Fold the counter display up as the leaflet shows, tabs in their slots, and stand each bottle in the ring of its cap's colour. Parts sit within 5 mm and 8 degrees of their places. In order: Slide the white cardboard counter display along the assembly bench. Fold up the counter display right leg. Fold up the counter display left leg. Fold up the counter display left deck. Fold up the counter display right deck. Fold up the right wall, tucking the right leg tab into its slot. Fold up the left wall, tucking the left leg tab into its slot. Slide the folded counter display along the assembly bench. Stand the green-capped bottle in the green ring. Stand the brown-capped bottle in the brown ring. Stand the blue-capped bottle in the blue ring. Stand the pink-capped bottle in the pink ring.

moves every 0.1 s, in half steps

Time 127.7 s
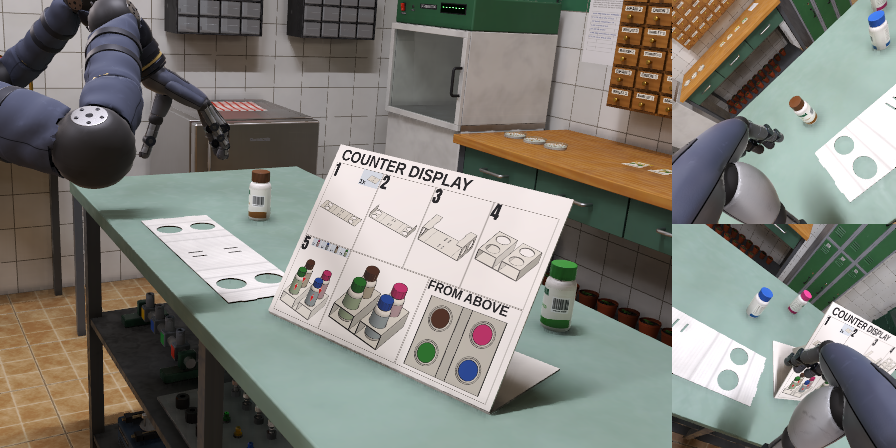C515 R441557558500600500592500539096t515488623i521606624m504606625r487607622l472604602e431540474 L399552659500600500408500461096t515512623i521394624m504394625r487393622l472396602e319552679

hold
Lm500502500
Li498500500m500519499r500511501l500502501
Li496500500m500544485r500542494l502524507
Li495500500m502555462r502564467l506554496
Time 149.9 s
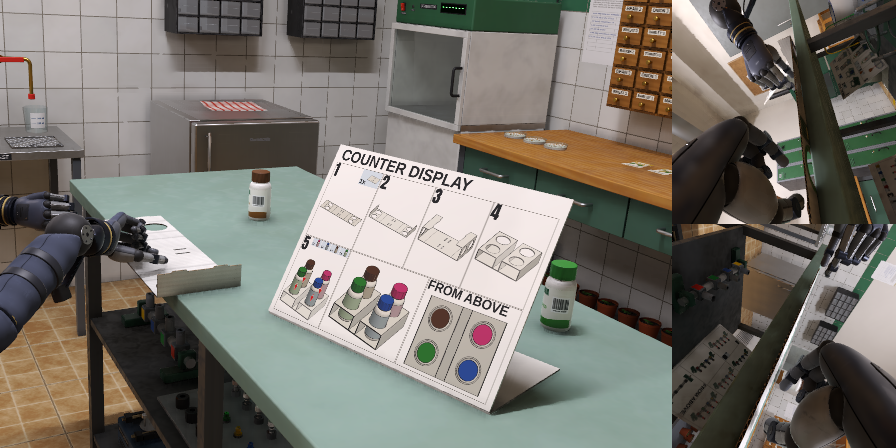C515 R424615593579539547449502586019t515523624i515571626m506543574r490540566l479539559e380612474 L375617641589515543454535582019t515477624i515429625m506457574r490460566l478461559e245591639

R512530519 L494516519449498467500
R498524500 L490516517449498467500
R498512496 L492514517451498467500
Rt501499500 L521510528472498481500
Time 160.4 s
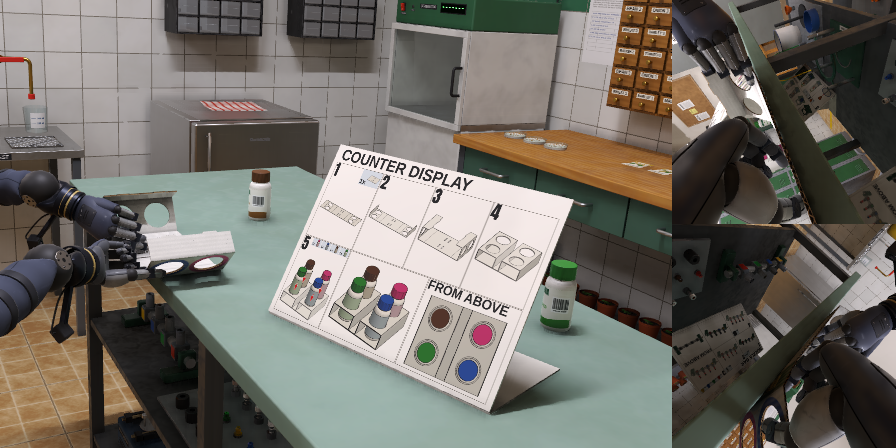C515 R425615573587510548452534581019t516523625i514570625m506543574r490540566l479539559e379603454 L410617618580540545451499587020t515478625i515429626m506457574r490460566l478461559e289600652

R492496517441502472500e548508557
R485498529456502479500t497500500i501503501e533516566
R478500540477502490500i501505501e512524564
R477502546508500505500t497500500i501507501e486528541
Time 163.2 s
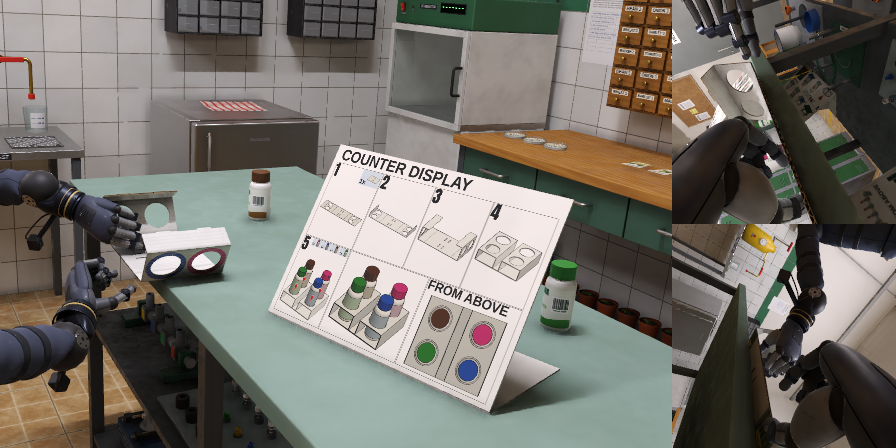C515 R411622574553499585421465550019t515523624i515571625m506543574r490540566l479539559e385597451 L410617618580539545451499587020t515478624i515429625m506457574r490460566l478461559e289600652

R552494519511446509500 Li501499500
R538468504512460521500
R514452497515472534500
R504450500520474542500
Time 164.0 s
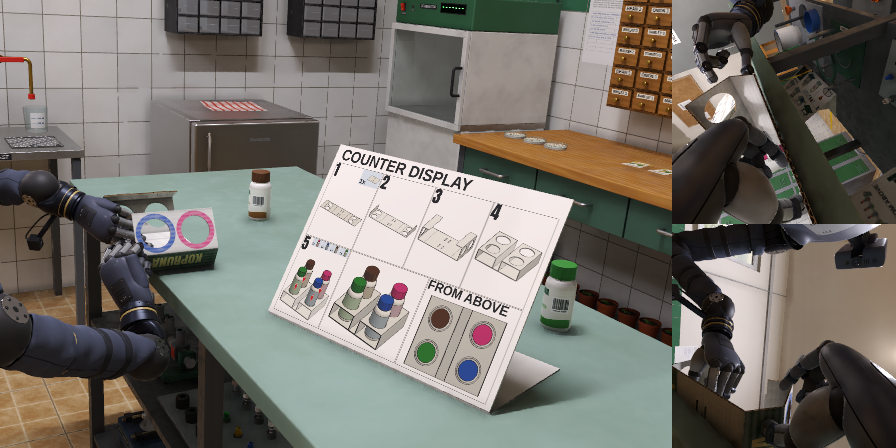C515 R416609578510481598434425493022t516520624i515571625m506543574r490540566l479539559e399599471 L410617618580540545452499587020t515478624i515429625m506457574r490460566l478461559e289600652

R496492516509540533500t498504500e448532479
R499494514501552532500e435532467
R501496514497556532500t501504500e422538472
R499496514497556534500t501504500
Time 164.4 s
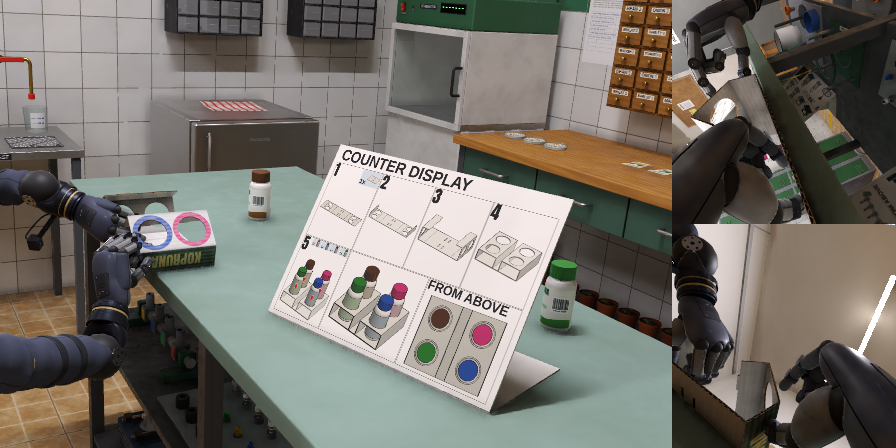C515 R418608580546485588454411509020t513523625i515571625m506543574r490540566l479539559e386606466 L410617618580540545452499587020t515478624i515429626m506457574r490460566l478461559e289600652

R499498514493550525500
R499500512481538510500
R499502510468524495500t502501499 Li502498500
R499504508456510481500
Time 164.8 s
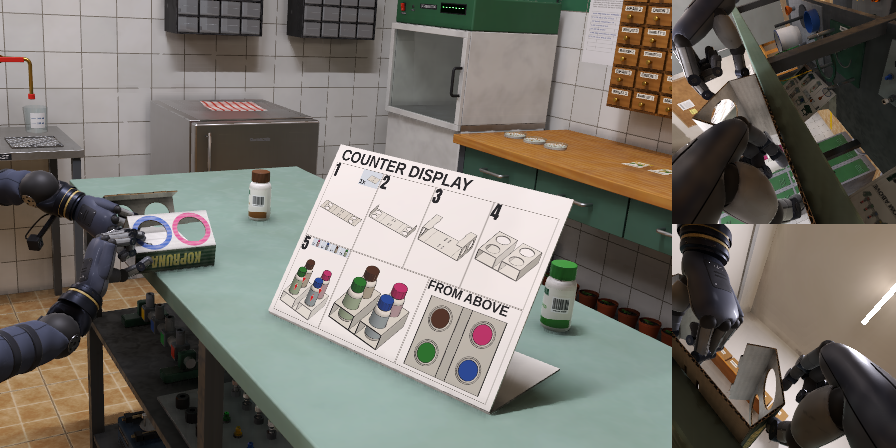C515 R418608582570500572468411532018t513525624i515571625m506543574r490540566l479539559e372612464 L410617618580540545452499587020t515478624i515429626m506457574r490460566l478461559e289600652

R499508508447500472500
R497510508445498470500t503499500
R497508508456498477500t502499500
R498506504477498488500t501498501
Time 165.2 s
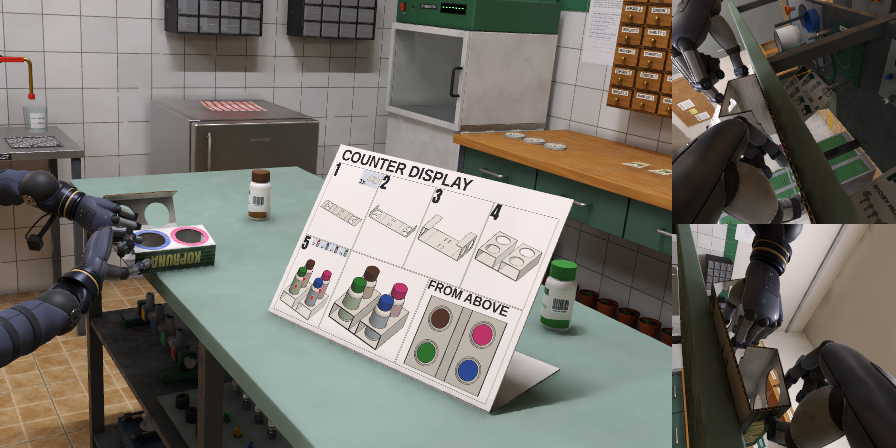C515 R418610583571513569453436561018t516524624i515571625m506543574r490540566l479539559e374608459 L410617619580540545451499587020t515478624i515429625m506457574r490460566l478461559e289600652

Rt500498501 Li502499501
Lt502500500
Rt499500500
hold
hold
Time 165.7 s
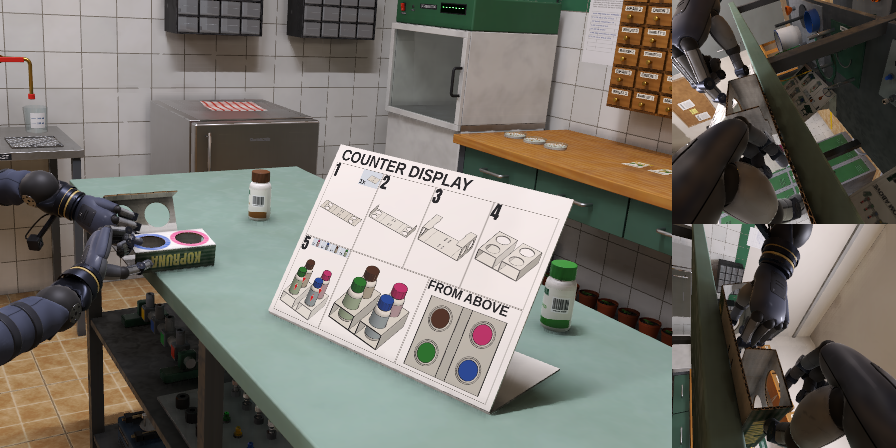C515 R418610583571514569452438562020t515523625i515571626m506543574r490540566l479539559e375608458 L410617618580540545452499587020t515478624i515429626m506457574r490460566l478461559e289600652

R502502502
hold
hold
hold
R500500504i499499500
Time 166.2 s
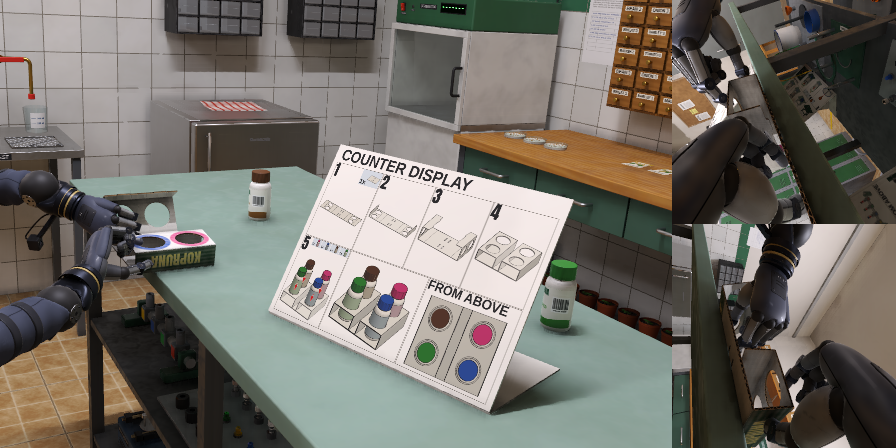C515 R418611583571514569452438562020t515523625i515571625m506543574r490540566l479539559e375608458 L410617618580540545452499587020t515478624i515429626m506457574r490460566l478461559e289600652

R497500508 Li502498500
R495500510
R495502510
Rt501501500
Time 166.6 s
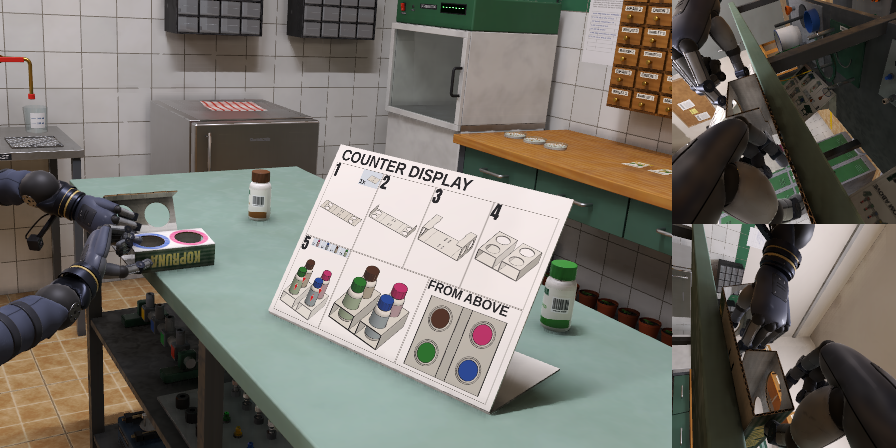C515 R417610585571514569452438562021t513521625i514571626m506543574r490540566l479539559e374609460 L410617619580540545451499587020t515478624i515429625m506457574r490460566l478461559e289600652

Rt502502500
Ri501498499
hold
Rt504503499
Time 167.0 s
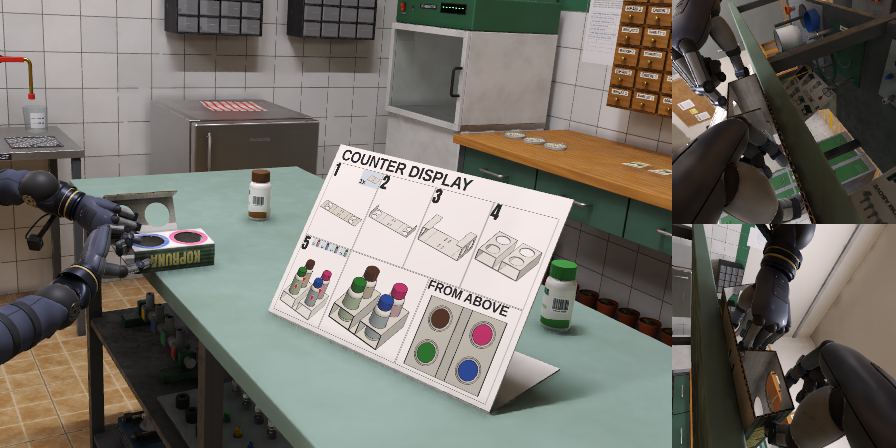C515 R417611585571514569452438562021t513521625i515571625m506543574r490540566l479539559e374609460 L410617619580540545451499587020t515477624i515429625m506457574r490460566l478461559e289600652

R500506502
R500510502t504504500
R502512502
R502514500498500502500
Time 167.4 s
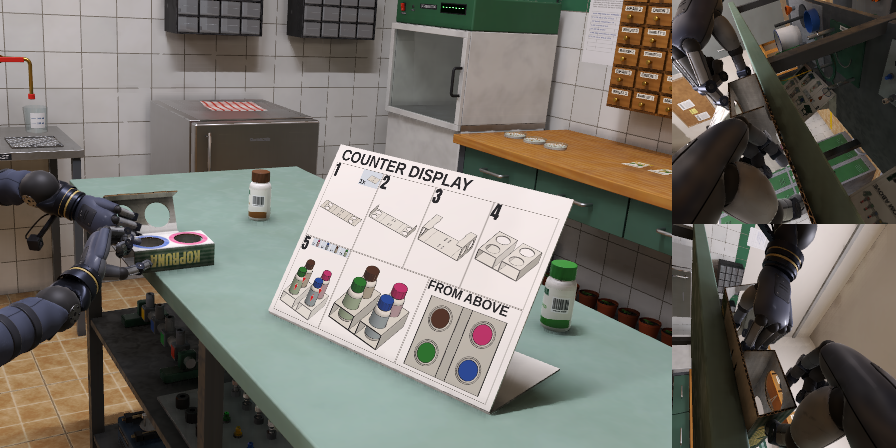C515 R417611585571513569451438562021t513522624i515572625m506543574r490540566l479539559e374609460 L410617619580539545451499587020t515477624i515429625m506457574r490460566l478461559e289600652

R502512500t505503500 Lt501499501
R502508500i501495500
R502494500
R504482498i502493500 Lt501500500i502499501
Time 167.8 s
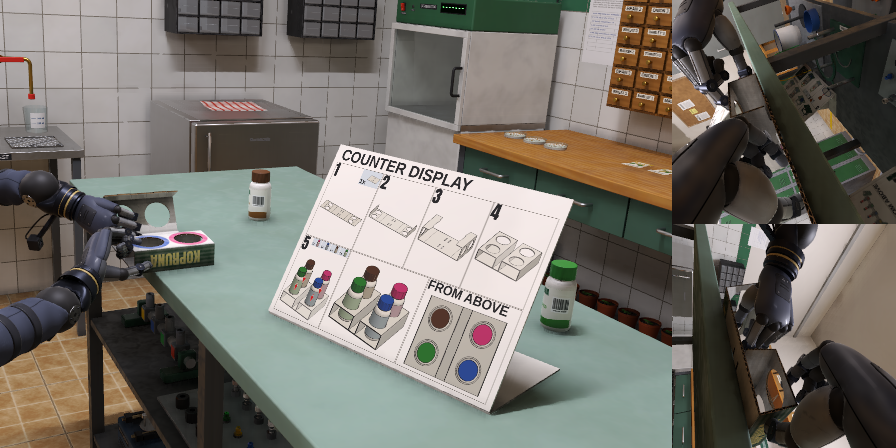C515 R417611585571514569452438562021t515522625i515573625m506543574r490540566l479539559e374609460 L410617619580539545451499587019t515477625i515429625m506457574r490460566l478461559e289600652

R504482498i501494500
Ri501496500
Ri500498500
Rt500504499
Rt499504499 Lt502500499i502499500
Ri499500500
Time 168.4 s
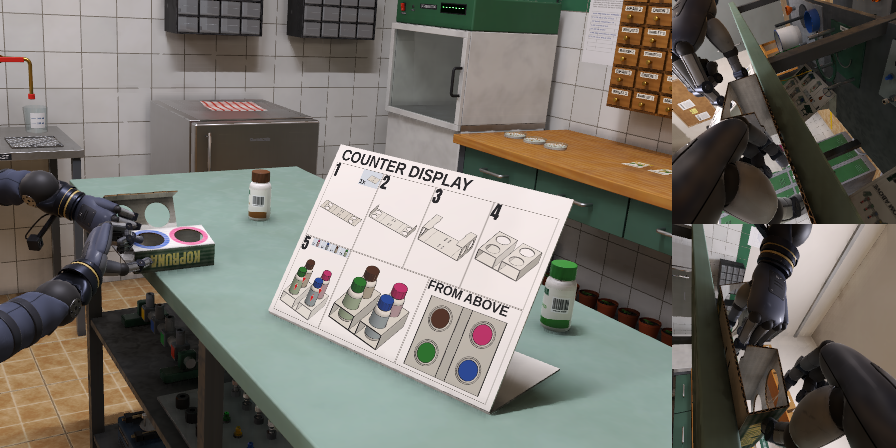C515 R417609584571515569452439563019t518522625i516568626m506543574r490540566l479539559e374608459 L410617618580540545451499587019t515477625i515429626m506457574r490460566l478461559e289600652

R502498500t498504499i499500499
R504492496i499501499 Lt501500500
R484492484
R445496464i500502500
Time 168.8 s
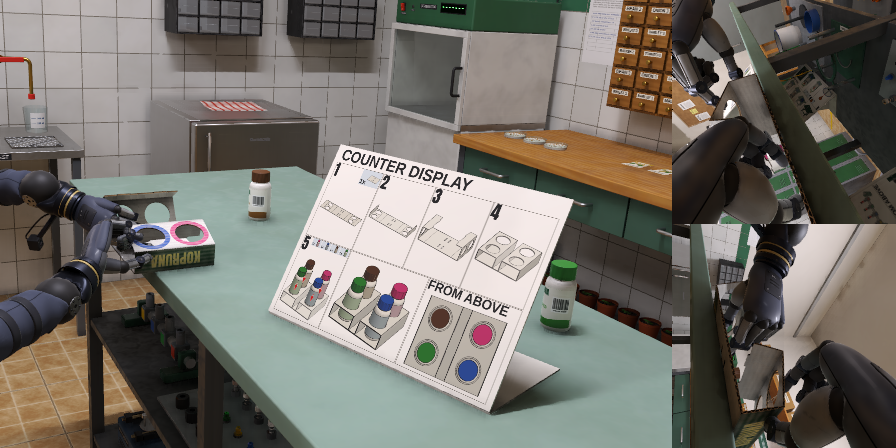C515 R416608583571514569452438562017t515524624i515569625m506543574r490540566l479539559e373608458 L410617618580540545452499587020t515478624i515429625m506457574r490460566l478461559e289600652

R438502461491502491500t500501500
R466506480472506477500
R496510498459508466500t500498501
R506512503456508463500t500497501
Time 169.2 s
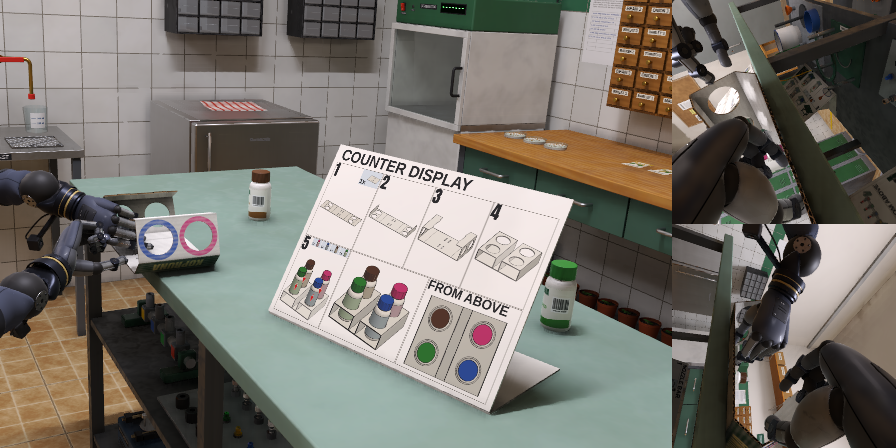C515 R408609578576515564447458573017t515525624i515570625m506543574r490540566l479539559e363608453 L410617618580540545452499587020t515477624i515429625m506457574r490460566l478461559e289600652

R504512500456508463500 Li501499500
R502510500455508465500t500499500e472518521
R504510500454508463500e471522527
R504512502454508463500
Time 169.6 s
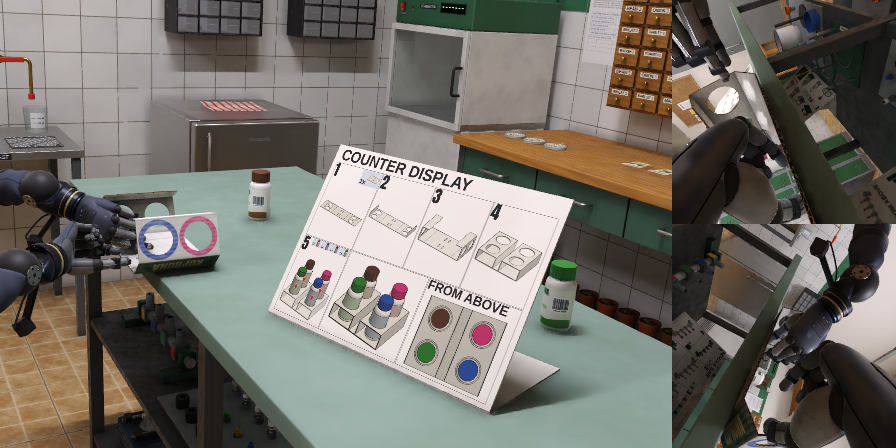C515 R409611577583513554445500584019t515523625i515570625m506543574r490540566l479539559e358612457 L410617618580540545451499587020t515477624i515429625m506457574r490460566l478461559e289600652

R521508512465506472500 Li502499501
R551504531483504488500
R561502530
R542502506
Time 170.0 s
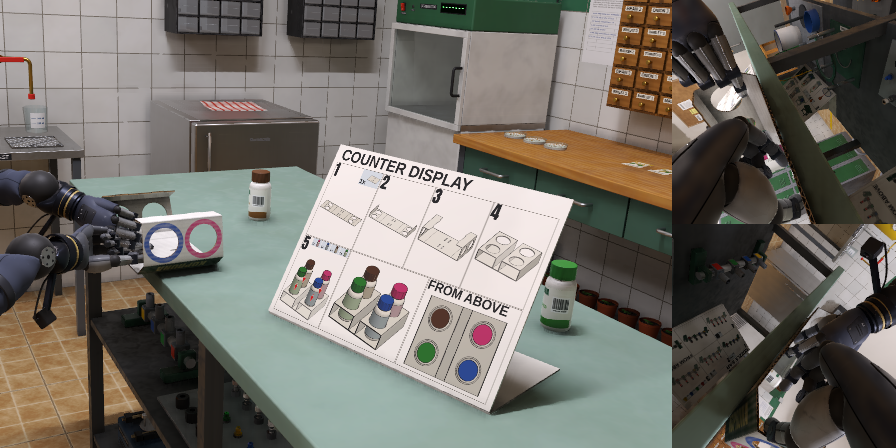C515 R418612581586511549450520584019t515523624i515570625m506543574r490540566l479539559e363614465 L410617618580540545452499587020t515477624i515428626m506457574r490460566l478461559e289600652

R522502484
R515500475 Lt502500501i502500500
R493500473
R455502469t500499500
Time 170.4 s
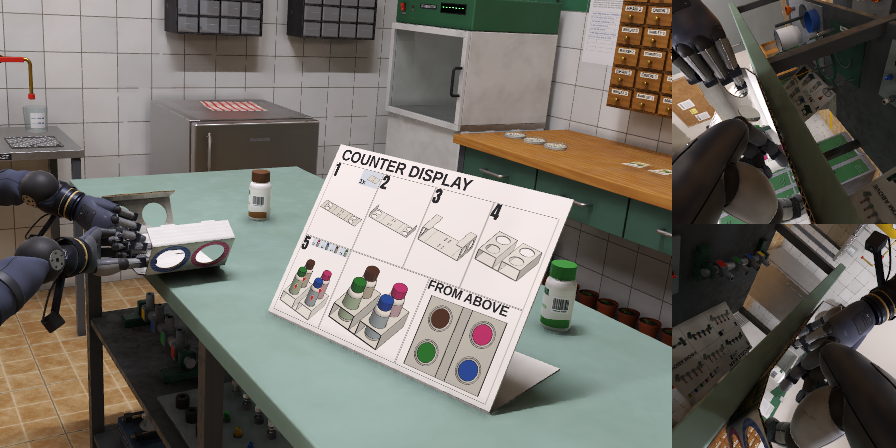C515 R420612577586511549449520584019t515523624i515570625m506543574r490540566l479539559e366612460 L410617618580540545451499587020t515477625i515429625m506457574r490460566l478461559e289600652

R443496472511500507500
R465486486532500521500 Lt502500500
R490482499547498531500
R500482502553498536500 Li502501500
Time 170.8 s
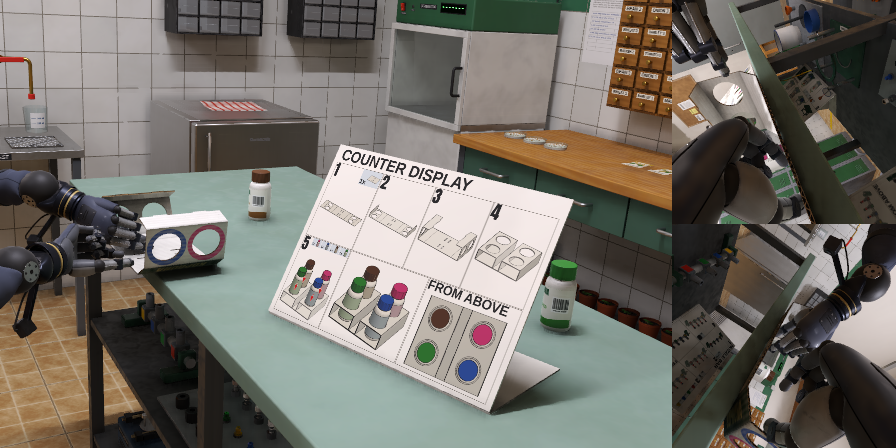C515 R411610574584512552448496585020t515522624i515570625m506543574r490540566l479539559e357610454 L410617618580540545451499587020t515477625i515428625m506457574r490460566l478461559e289600652

R500480502553498536500
R500478502553498536500
R500480502551498535500
R498482502551500535500 Lt502500499
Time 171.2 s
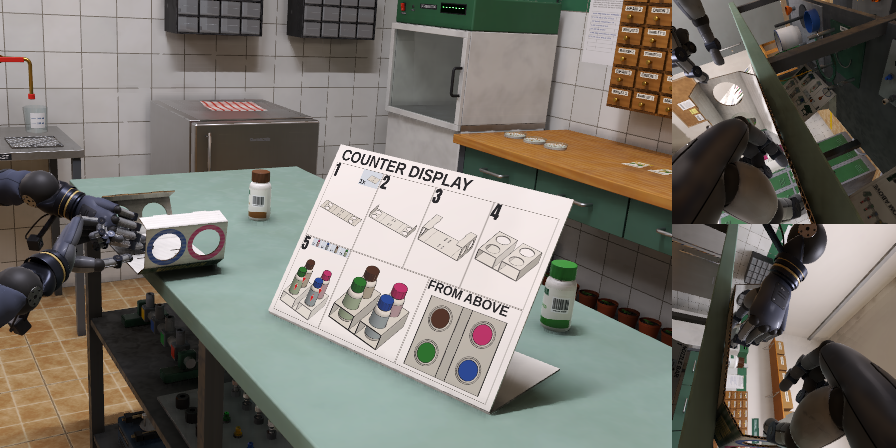C515 R411605574580513559454451574020t515522624i515570625m506543574r490540566l479539559e356610453 L410617618580540545451499587020t515477625i515428625m506457574r490460566l478461559e289600652

R519486514539492528500e539498510 Li502501500
R555496536516478516500e624476511
R564510541500476504500
R535524530492488497500
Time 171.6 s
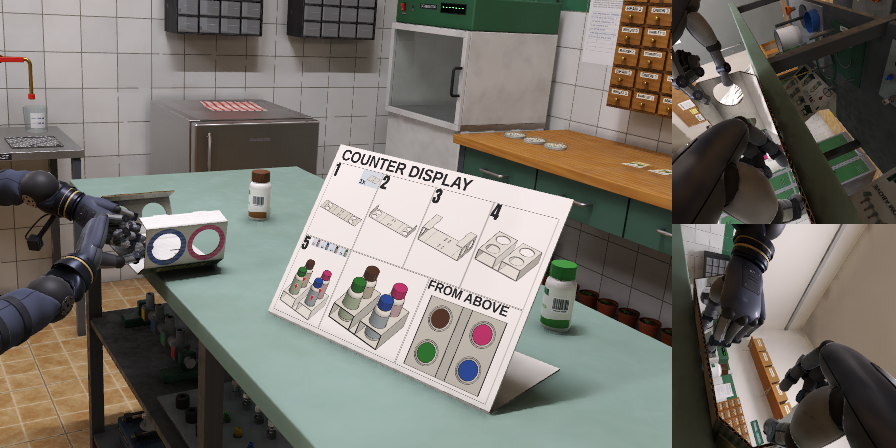C515 R419604580571513569454433559020t515522624i515570625m506543574r490540566l479539559e374606456 L410617618580540545452499587020t515478624i515429625m506457574r490460566l478461559e289600652

R500530522490498495500
R486532521491502493500
R490526517493502493500 Lt502500501
R497516508
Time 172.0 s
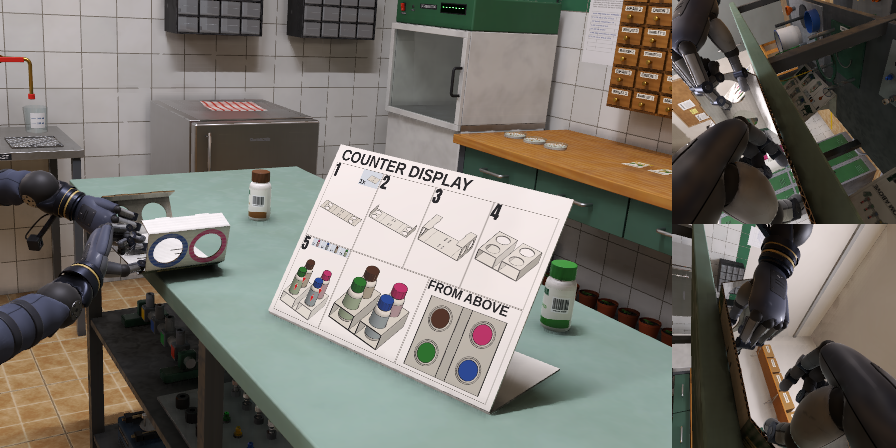C515 R418610584571514569451439563019t515522624i515570625m506543574r490540566l479539559e374608459 L410617618580540545452499587020t515478624i515428625m506457574r490460566l478461559e289600652

Li502502501
hold
hold
R464496478 Li502501500
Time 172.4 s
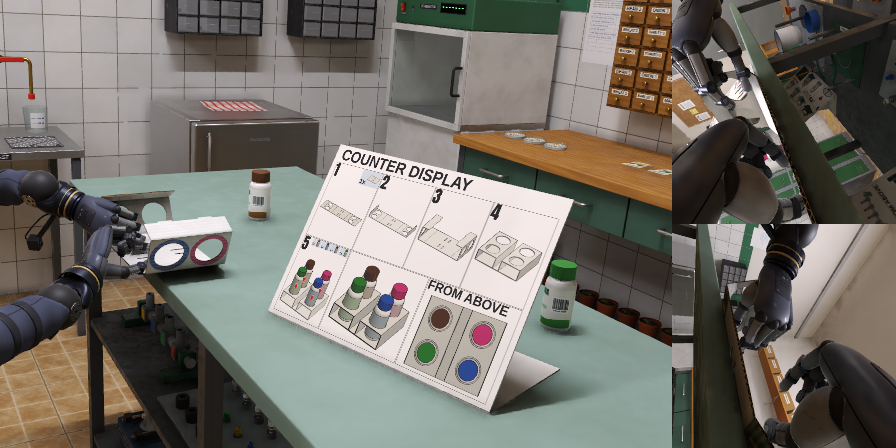C515 R418611584572514569451440563019t515523624i515570625m506543574r490540566l479539559e374608459 L410617618580540545452499587020t515478625i515429626m506457574r490460566l478461559e289600652

R432496459500498498500
R452514457503486488500 Lt502499500
R496534465504474476500
R523548470505468470500 Li501501499
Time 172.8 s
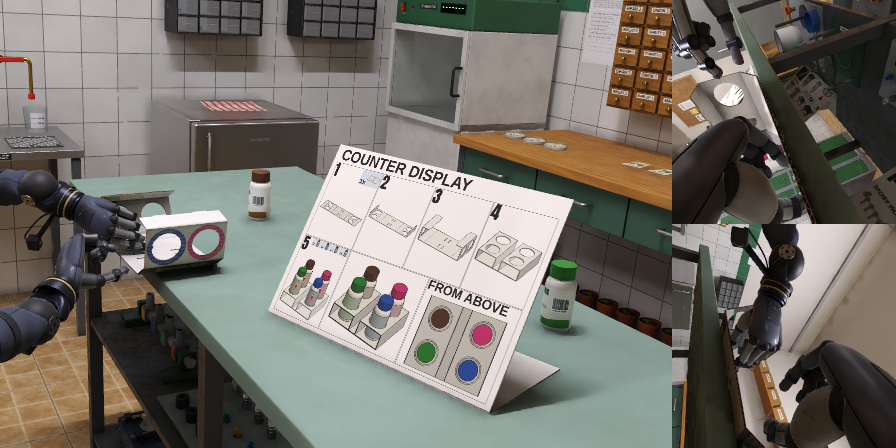C515 R408613576566507575441443557019t515522624i515570625m506543574r490540566l479539559e376602450 L410617618580539545452499588020t515478625i515429626m506457574r490460566l478461559e289600652

R527548475505466470500
R529532489502464478500
R536512504497462486500 Lt502499500
R543504512495462489500
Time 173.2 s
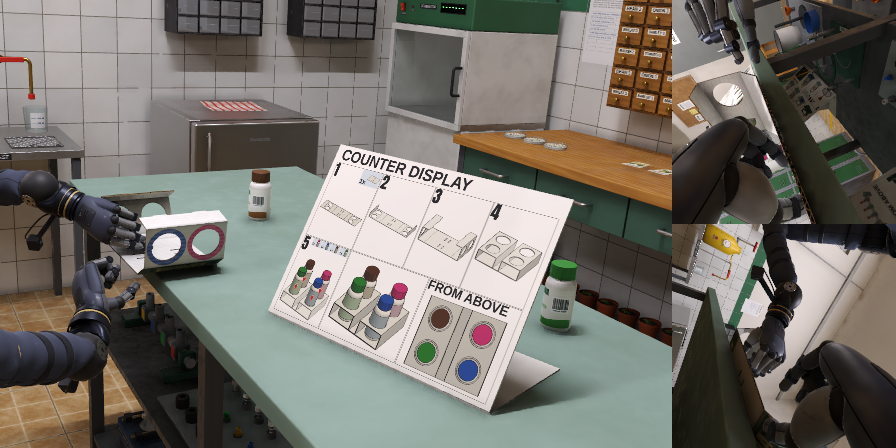C515 R413619574544496590420454538019t515522624i515570625m506543574r490540566l479539559e392594454 L410617618580540545452499587020t515477625i515429625m506457574r490460566l478461559e289600652

R541500512497462494500
R527480507507466515500
R514460503516470536500
R503456508524470545500 Li502501501
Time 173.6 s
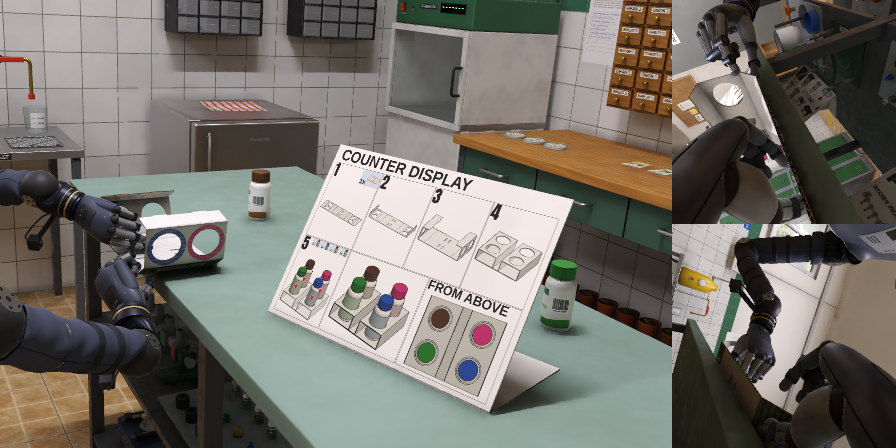C515 R418615575521493598418445514020t515522624i515570625m506543574r490540566l479539559e401592463 L410617618580540545452499587020t515477625i515429625m506457574r490460566l478461559e289600652

R499464514528470545500
R498476518528486543500
R498488516522506540500t499501500e476534522
R497494514512532537500t499502500e459532488
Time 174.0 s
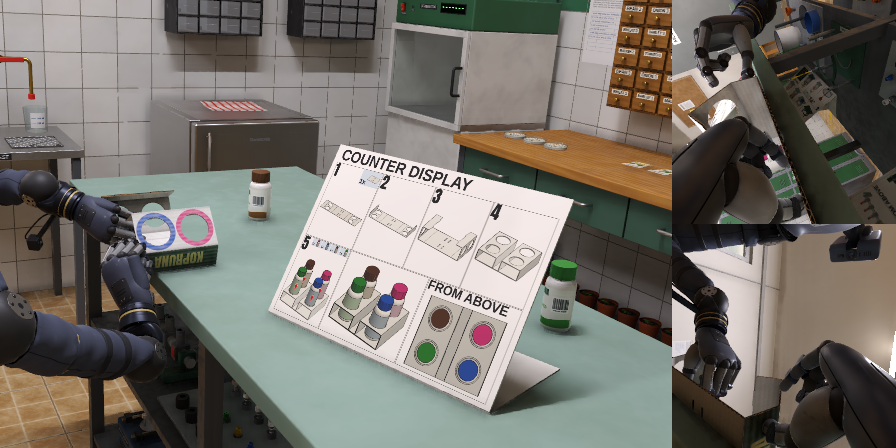C515 R417609578513481597436424494021t515521624i515570625m506543574r490540566l479539559e400598471 L410617618580540545452499588019t515477625i515429626m506457574r490460566l478461559e289600652

R499494514502550534500e441534468
R501496514497558534500 Lt502500499
R500496516495558534500
R499498514488550523500
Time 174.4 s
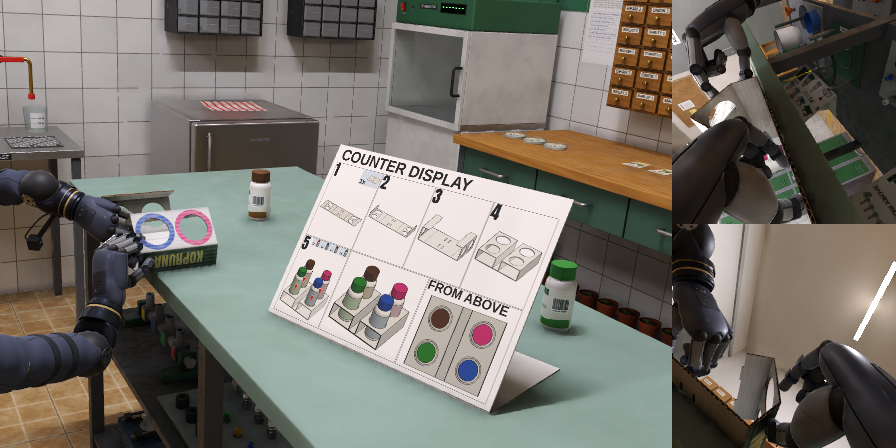C515 R419608580554489584461409513019t514523624i515570625m506543574r490540566l479539559e385606465 L410617618580540545452499588020t515478624i515429626m506457574r490460566l478461559e289600652

R499502512477540510500
R501504510463522490500t502501500
R499506510450506475500 Lt501499501
R499508508443498468500
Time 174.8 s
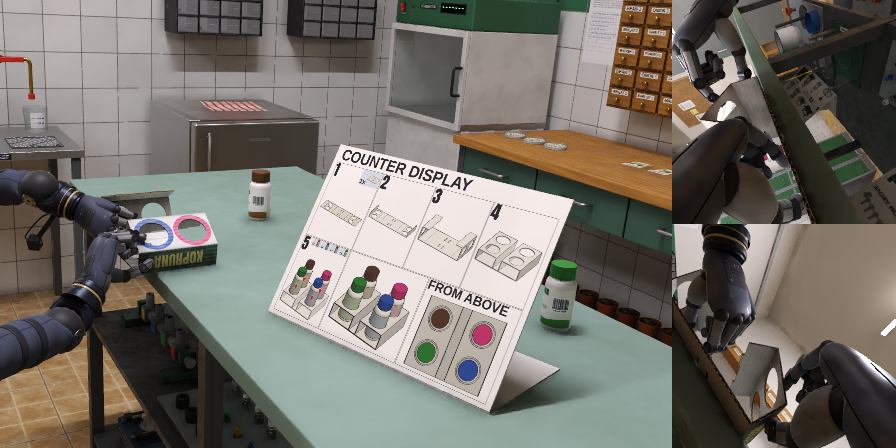C515 R419609582569505573462418542019t515523624i515571625m506543574r490540566l479539559e378607461 L410617618580540545452499588020t515478624i515429626m506457574r490460566l478461559e289600652

R497510508445498468500i500501501 Li501501500
R497506506464498480500t500499500
hold
Ri500499500 Lt502500500i502500499
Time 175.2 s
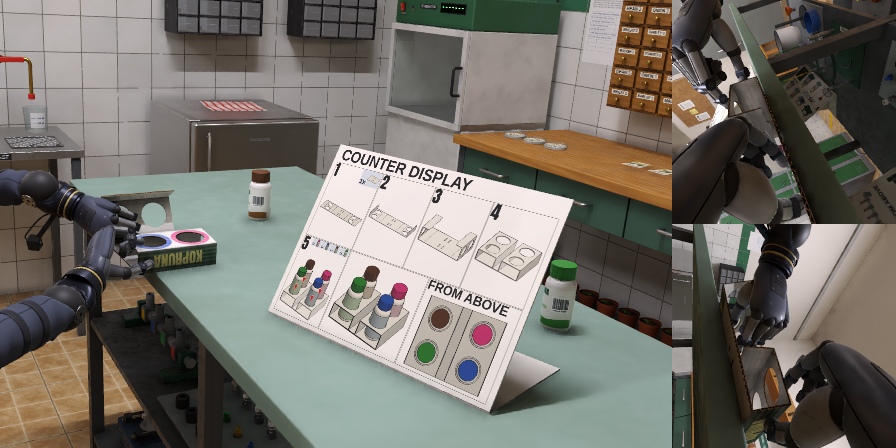C515 R418610583569514571450439561020t515523624i515572626m506543574r490540566l479539559e380605457 L410617618580540545452499588019t515477625i515429626m506457574r490460566l478461559e289600652

hold
R502502500
R502502498 Li502501500
R504502496i500498500 Li502502500
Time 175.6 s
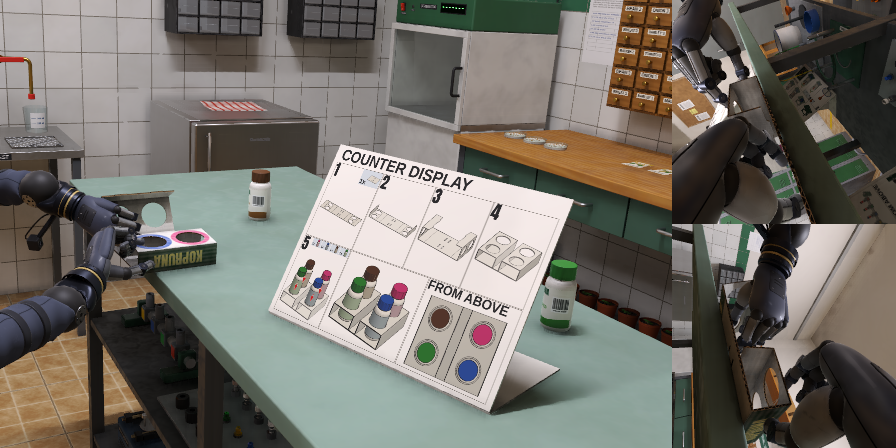C515 R419611583569514571450438561020t515523624i515572626m506543574r490540566l479539559e380604457 L410617618580540545451499587019t515477624i515428625m506457574r490460566l478461559e289600652

R504502496
R504502496i500498499
R502502496
Li502502501
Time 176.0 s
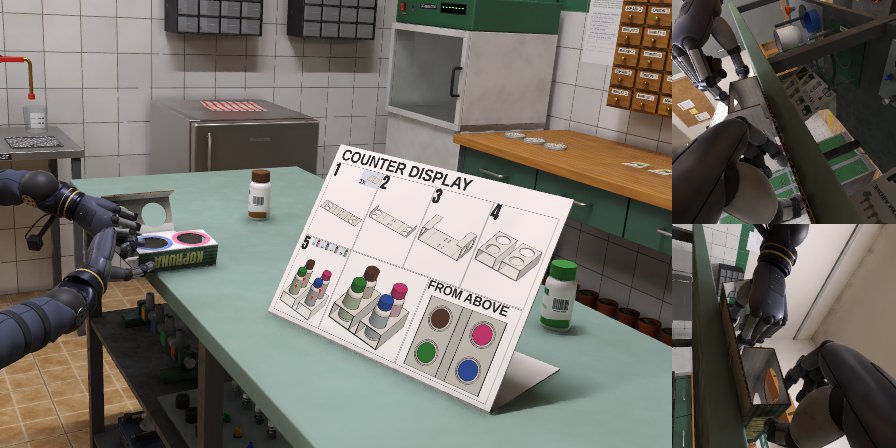C515 R419611582569514571450438561020t515523624i515571625m506543574r490540566l479539559e381604456 L410617618580540545451499587019t515477624i515429625m506457574r490460566l478461559e289600652

hold
hold
R500502504i501498500
R497500506 Lt502501500
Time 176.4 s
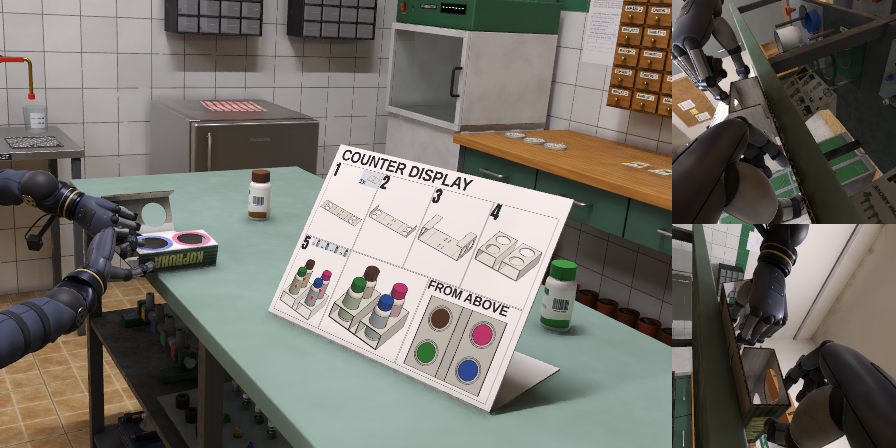C515 R419611582569514571451438561020t515523624i515571625m506543574r490540566l479539559e380604456 L410617618580540545452499588019t515477624i515429626m506457574r490460566l478461559e289600652

R497500508
R497502506i500499500
R500502504 Lt502500500i501501500
hold
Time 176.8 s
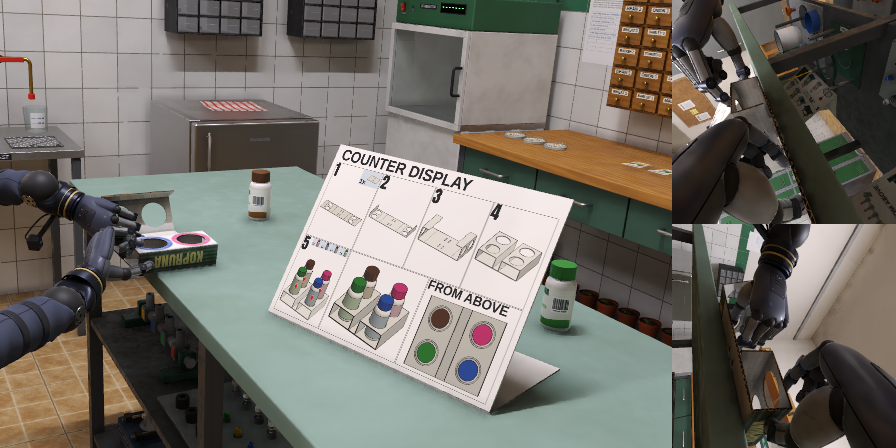C515 R418611583569514571450438561019t515523624i515570625m506543574r490540566l479539559e380604457 L410617618580540545452499588020t515478624i515429626m506457574r490460566l478461559e289600652

hold
R500500504i500500501
R497498506
Li502500500
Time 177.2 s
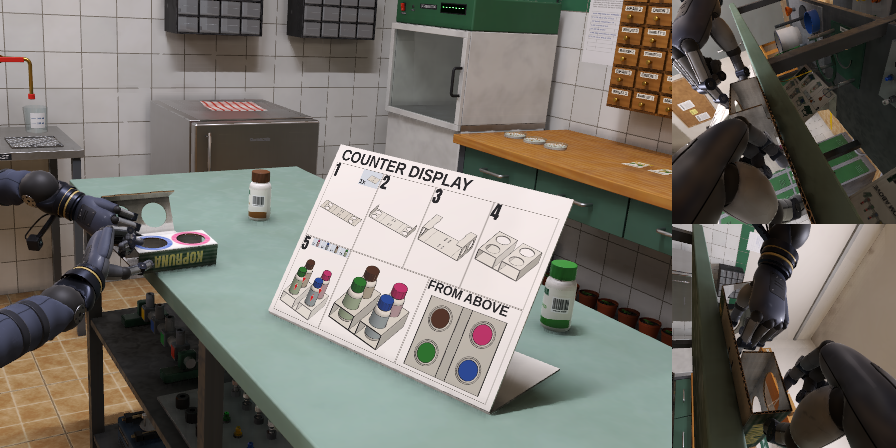C515 R418610583569514571450438561020t515522624i515571626m506543574r490540566l479539559e380605457 L410617618580540545452499588020t515478624i515430625m506457574r490460566l478461559e289600652

Ri500500499
Ri500501500
Rt500501500i500500499
hold
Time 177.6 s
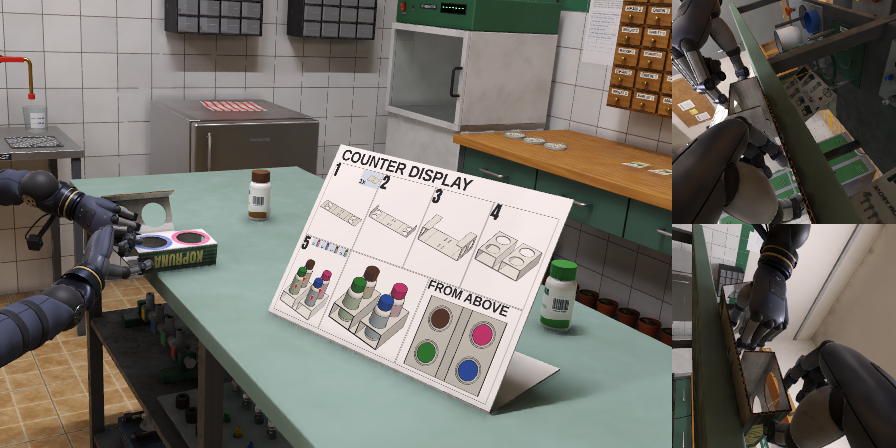C515 R418610583569514571450438561021t515522625i515572626m506543574r490540566l479539559e379605457 L410617618580540545452499588020t515478624i515429625m506457574r490460566l478461559e289600652

hold
R500500504 Lt502499500
R499500506t500502500
hold
hold
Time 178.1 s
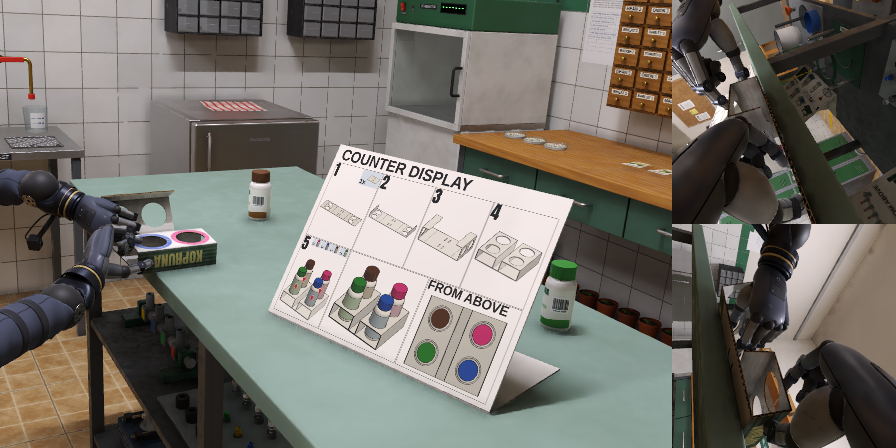C515 R418610584569514571451438561021t515522625i515571625m506543574r490540566l479539559e379605458 L410617618580540545452499588020t515477624i515429625m506457574r490460566l478461559e289600652

Ri500499500
Rt500503499
R502502502
R502506502
R502510502
R502512500t501502500
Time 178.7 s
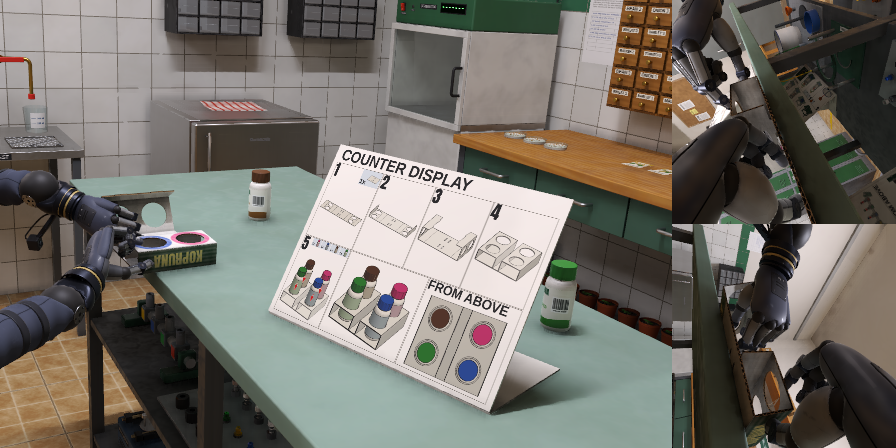C515 R418611584569514571450438561020t514523624i515572625m506543574r490540566l479539559e379605458 L410617618580540545452499588020t515477624i515429625m506457574r490460566l478461559e289600652

R502512500i500498500
R502510500t502501500
Rt502501500
R504496498498500500500i501495500e507494495
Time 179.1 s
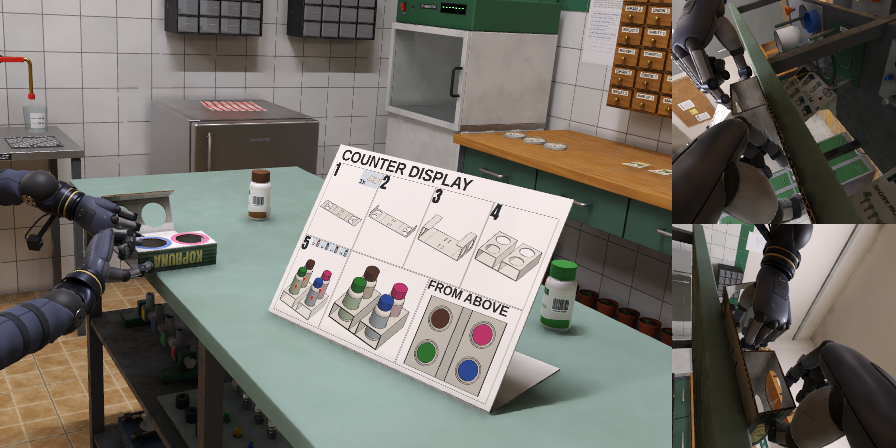C515 R418612584569514571450438561020t514524624i514574626m506543574r490540566l479539559e380605458 L410617618580540545452499588019t515477624i515429625m506457574r490460566l478461559e289600652

R504484496t502500500i501494500e507492491
R504482496t502500500
Rt500499500i500498499
Ri500501499
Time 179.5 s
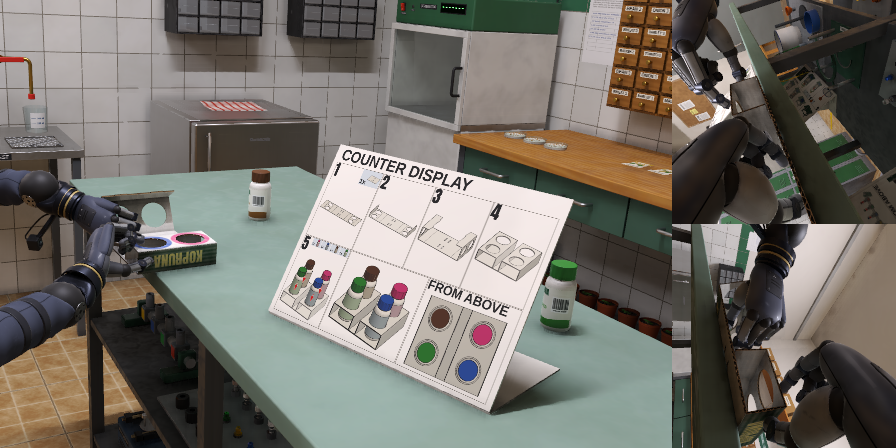C515 R418609583569514571450438561017t516524624i515569625m506543574r490540566l479539559e380604457 L410617618580540545452499588019t515477624i515429625m506457574r490460566l478461559e289600652

Rt499499500i500502500
Lt502500501
R504494496 L500498502
R511486495 L496480502
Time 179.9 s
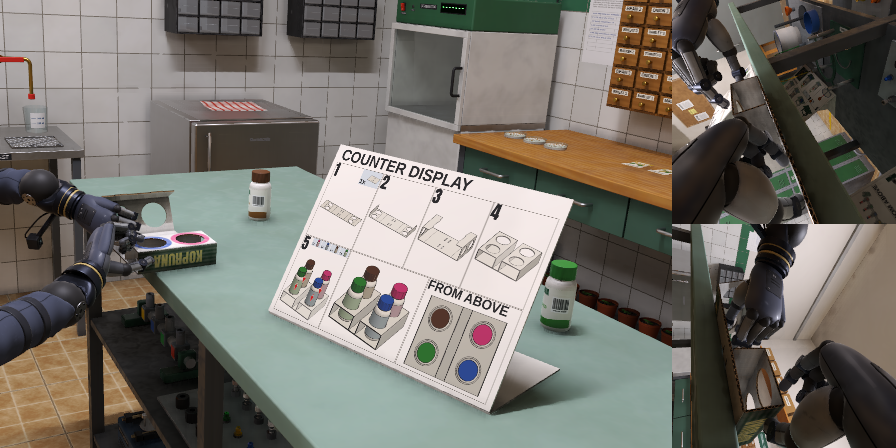C515 R419608582569514571450438561019t515523624i515571625m506543574r490540566l479539559e381604456 L410617618580541545451498587019t516477625i516429626m506457574r490460566l478461559e290600652

R546488523487500513500 L467478491509498493500t501500500
R586494559471502525500 L430488479516498482500t499500499i499500500
R570508559474502521500 L406502472519498474500
R523522534483500508500 L404504474517498472500
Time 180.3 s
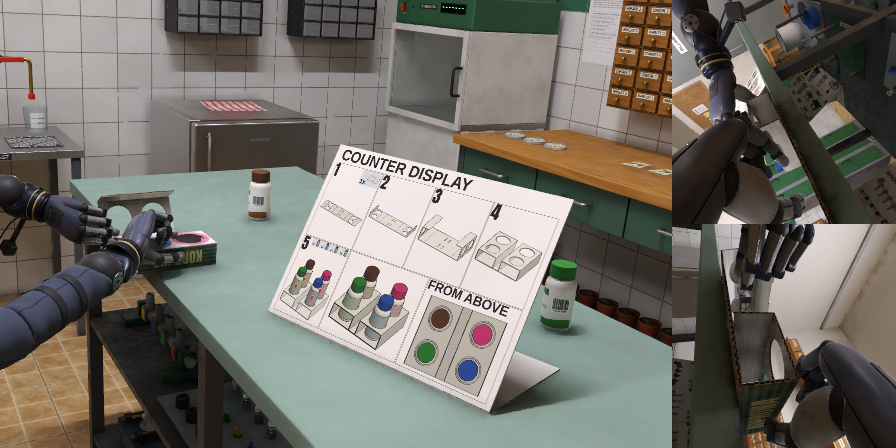C515 R432609592567534566458443571019t515523624i515571625m506543574r490540566l479539559e387605465 L395614614584525549450496587019t516477624i516429626m506457574r490460566l478461559e275603646

R497522512 L431506485497498470500t499500500i499500500
L468510501471498469500
L491518513457498467500
L494520517453498467500
